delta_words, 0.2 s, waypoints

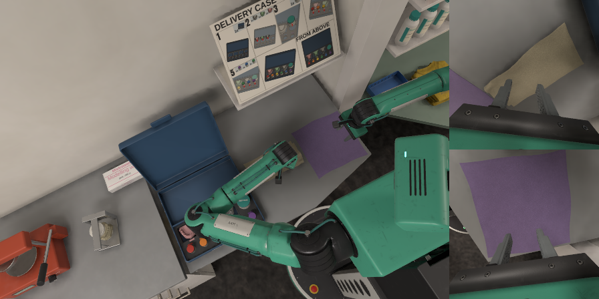R 323 1280 564, -18 98 4, -43 -11 90, 46. L 54 1288 450, -4 98 18, -91 -11 39, 46. Base. Camera 1365, -13 92 37, 99 14 0

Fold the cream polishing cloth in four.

R right 4 down 1 away 5 tipnear 1 tipright 1 L left 2 down 2 away 4 tipnear 1 ccw 8 tipright 1 B500500500
